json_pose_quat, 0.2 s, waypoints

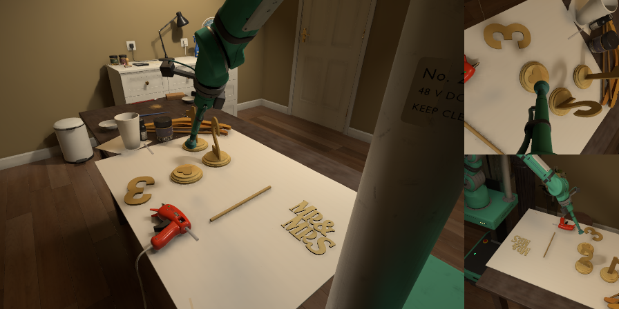R 64 712 132, 1 52 -86, 42 78 47, 40. Camera -233 123 447, 53 71 -47, 80 -60 0
{"arm": {"position": [0.064, 0.712, 0.132], "rotation": [0.055, -0.209, -0.941, -0.262], "gripper": 0.040}}

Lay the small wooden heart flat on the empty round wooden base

{"done": true}
